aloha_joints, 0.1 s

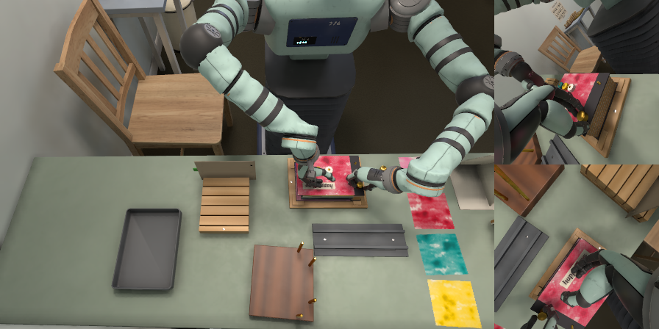R joints 126 44 -117 97 135 -46 173, 549 1 92, 18 80 -57, -12 -56 -82, 35, tips 12 15 104, 20 63 105, 5 63 105. L joints 86 47 -62 74 147 -97 -46, 555 101 76, 0 0 -100, 46 89 0, 18, tips 12 -25 104, 20 -55 105, 6 -55 105. Torso joints 151. Base. Camera 892 -164 883, -45 -6 -89, -2 100 -5
[1.506, 0.825, -1.090, 1.295, 2.572, -1.696, -0.810, 0.22, 0.012, -0.025, 0.104, 0.020, -0.055, 0.105, 0.006, -0.055, 0.105, 2.204, 0.771, -2.037, 1.691, 2.361, -0.808, 3.018, 0.44, 0.012, 0.015, 0.104, 0.020, 0.063, 0.105, 0.005, 0.063, 0.105, 0.151, 0.000, 0.000, 0.000]

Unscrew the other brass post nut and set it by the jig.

[1.537, 0.760, -1.097, 1.192, 2.671, -1.878, -0.907, 0.15, 0.012, -0.028, 0.104, 0.019, -0.055, 0.105, 0.005, -0.052, 0.105, 2.198, 0.769, -2.037, 1.693, 2.351, -0.795, 3.017, 0.50, 0.012, 0.015, 0.104, 0.020, 0.063, 0.105, 0.005, 0.074, 0.106, 0.150, 0.000, 0.000, 0.001]
